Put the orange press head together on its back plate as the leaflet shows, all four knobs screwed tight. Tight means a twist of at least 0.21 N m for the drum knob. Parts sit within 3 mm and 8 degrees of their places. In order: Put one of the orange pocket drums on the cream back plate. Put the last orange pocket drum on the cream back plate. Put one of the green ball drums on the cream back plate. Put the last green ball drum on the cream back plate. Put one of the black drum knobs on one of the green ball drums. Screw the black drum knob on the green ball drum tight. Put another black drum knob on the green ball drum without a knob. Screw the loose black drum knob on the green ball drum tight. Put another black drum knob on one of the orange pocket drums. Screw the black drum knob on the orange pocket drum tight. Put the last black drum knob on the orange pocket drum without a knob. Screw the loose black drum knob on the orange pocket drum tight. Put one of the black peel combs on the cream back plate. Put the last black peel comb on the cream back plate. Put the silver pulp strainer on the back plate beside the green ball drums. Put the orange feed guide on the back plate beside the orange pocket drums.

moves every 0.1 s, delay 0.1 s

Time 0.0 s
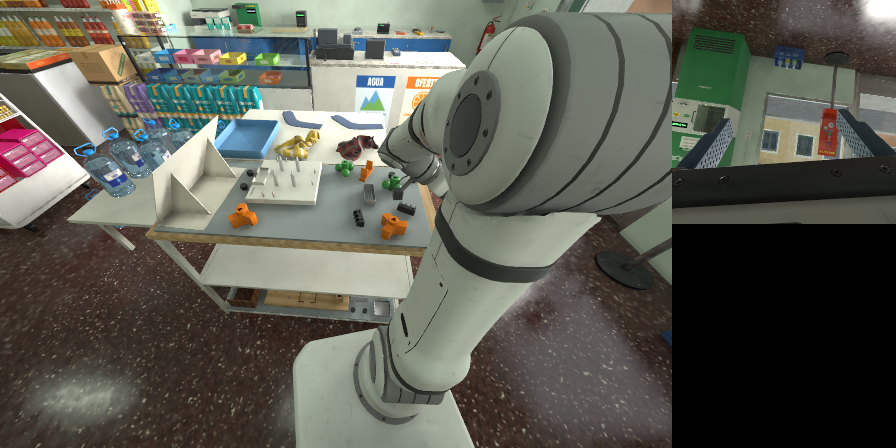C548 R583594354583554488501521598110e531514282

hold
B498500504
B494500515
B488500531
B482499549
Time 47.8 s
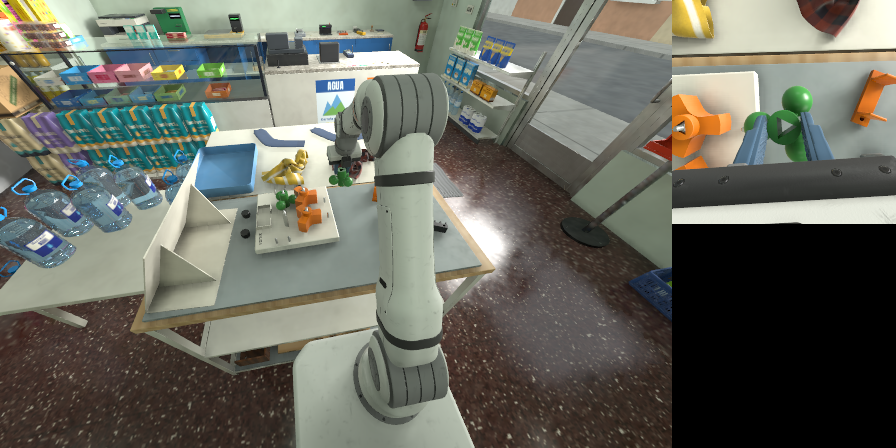C548 R503625430492593536596498528035e521531325

R446486458499466502500
R446490458500467503500
R446493457501468504500
R446497457502470504500
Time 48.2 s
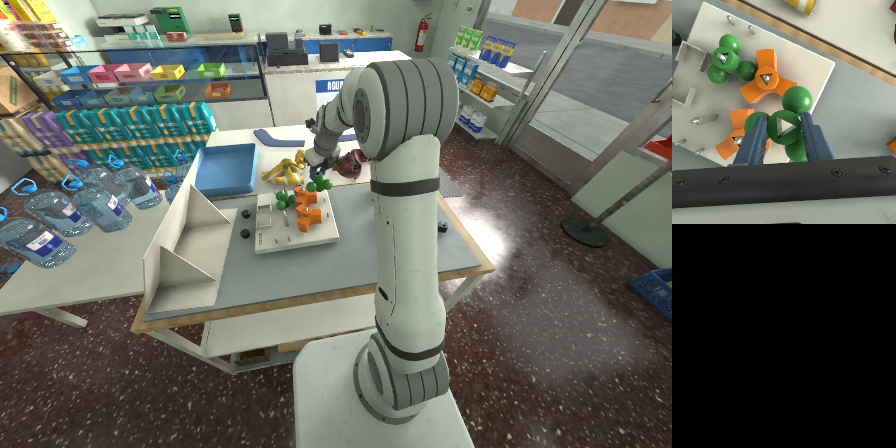C548 R481618413475593526572500569035e518525316

R447501457503473505500
R453507462503479504500
R463513470502485503500
R477512481501491502500
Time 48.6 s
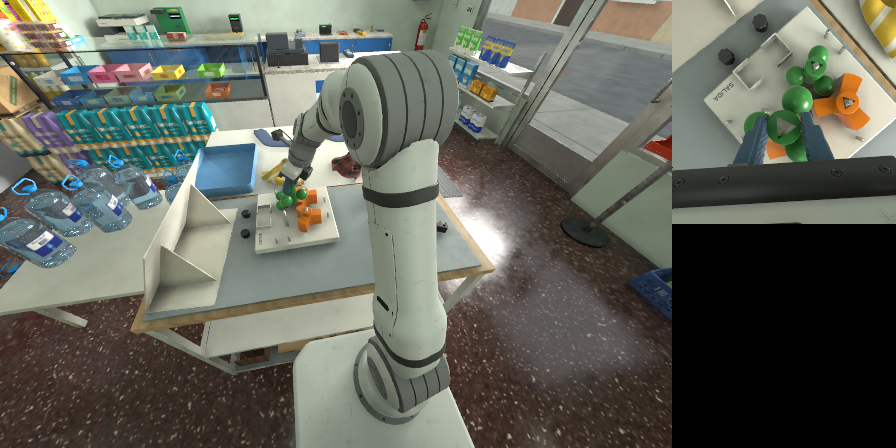C548 R459619396462591517541500591035e514523309

R490507492
R498501498500499501500
hold
hold
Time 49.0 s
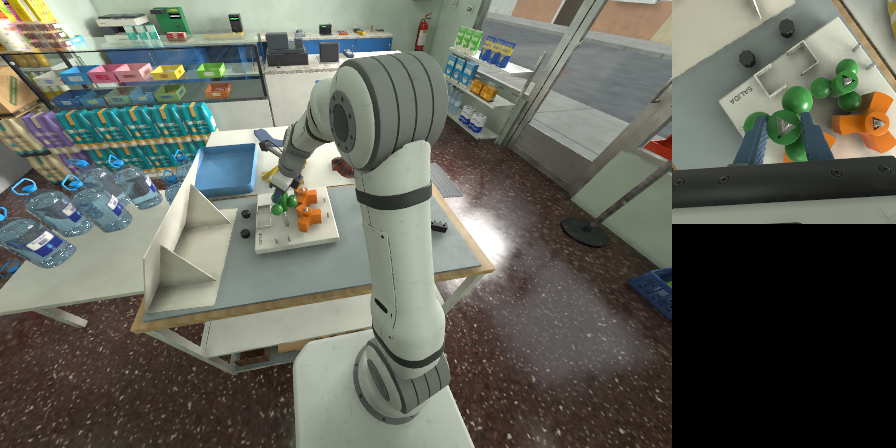C548 R453622391458590515533500594035e512523309

R500501500
R500503500500499500500
R500505499
R500506499
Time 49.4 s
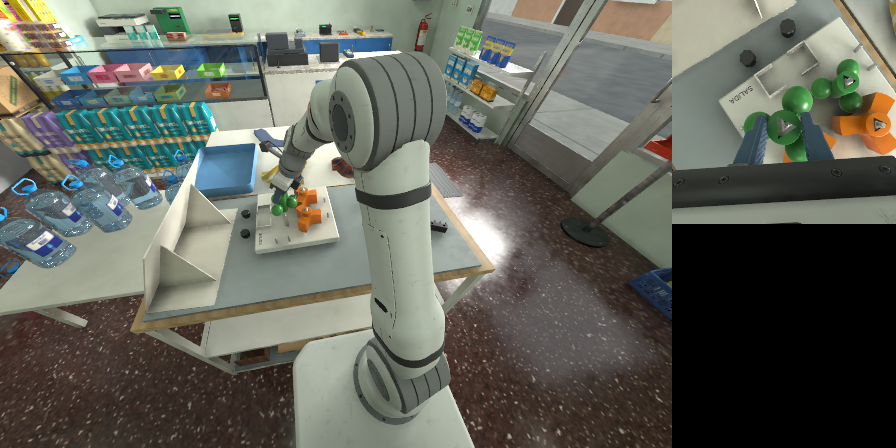C548 R453623391458590515532500595035e512524309

R500506500
R500505500500500499500
R501505500
R500505500
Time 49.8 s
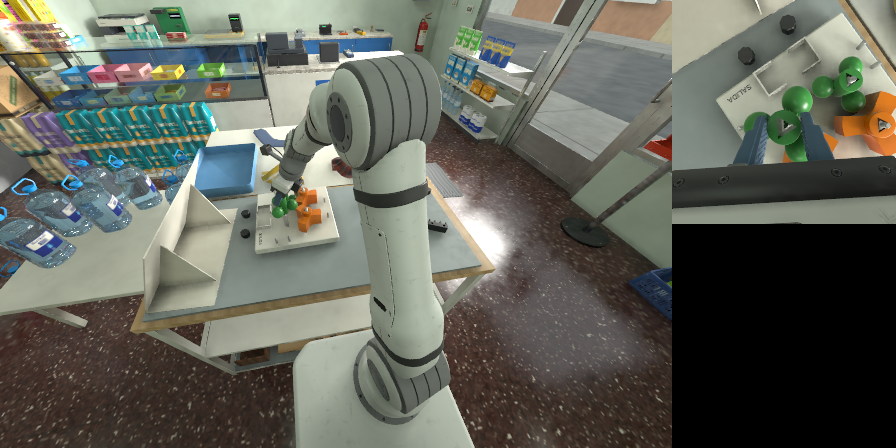C548 R453626391459590514532500595035e511524310

R500505500
R500505500
R501505499
R501506499
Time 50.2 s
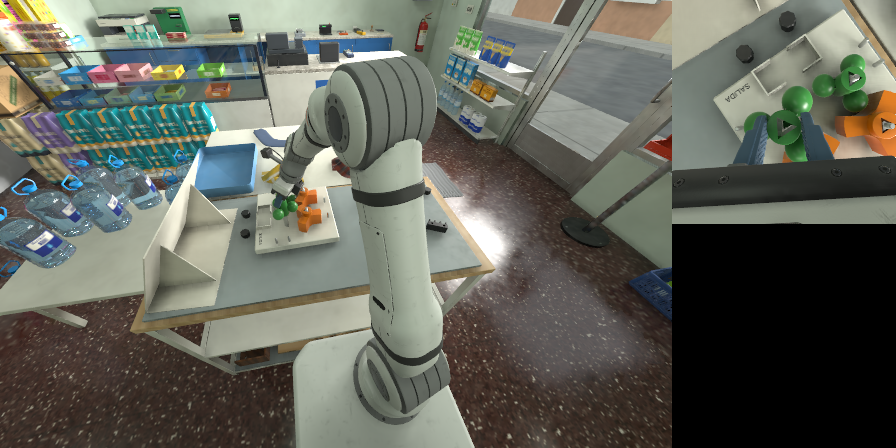C548 R453628391459590514532500595035e511525311

R500506500
R500505500
hold
R500500500
